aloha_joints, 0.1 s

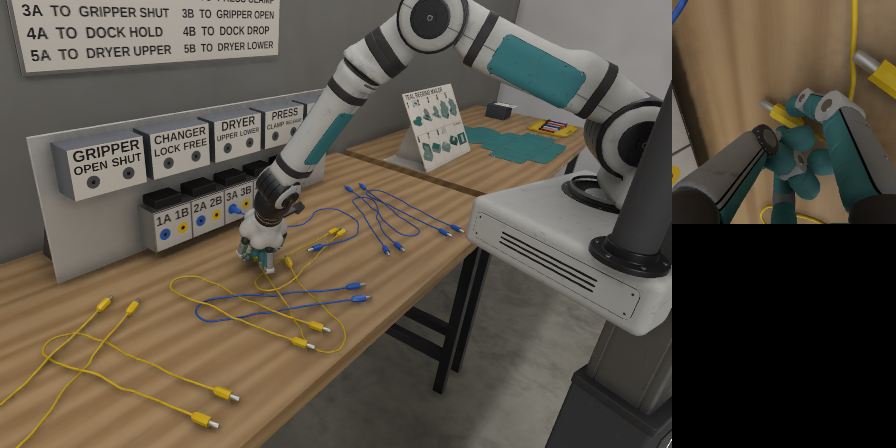R joints -40 61 88 -67 23 -37, 620 361 20, 50 -5 -87, -64 65 -40, 32, tips 0 29 99, 15 -5 147, 16 22 108, -10 13 147, 14 5 119. Torso joints 784. Base. Camera -252 791 593, 71 -54 -45, -57 -82 9
[-0.707, 1.072, 1.528, -1.176, 0.398, -0.639, 0.20, 0.000, 0.029, 0.099, 0.015, -0.005, 0.147, 0.016, 0.022, 0.108, -0.010, 0.013, 0.147, 0.014, 0.005, 0.119, 0.784, 0.000, 0.000, 0.000]

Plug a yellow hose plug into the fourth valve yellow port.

[-0.706, 1.084, 1.520, -1.189, 0.395, -0.627, 0.20, 0.000, 0.028, 0.100, 0.015, -0.005, 0.147, 0.016, 0.022, 0.108, -0.010, 0.013, 0.147, 0.016, 0.005, 0.116, 0.784, 0.000, 0.000, 0.000]
